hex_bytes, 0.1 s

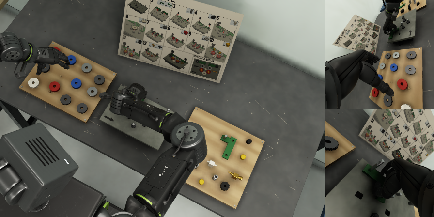R -2 1361 560, 2 100 -1, 48 0 88, 10, tips 14 24 90, 14 56 91, 5 38 53, -9 36 47, -18 35 42. L -282 1252 614, 0 100 0, -95 0 -30, 81, tips 13 10 103, 18 -89 104, 3 -90 105, -11 -90 102, -24 -88 86. Base. Camera 1396, 7 93 36, 100 -8 0

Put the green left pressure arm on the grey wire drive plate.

8027FE80B7FD80E800FFF800800800800800800800800800800800800800800800800800800800800800000800800800800800800800800800800800800800800800800800800
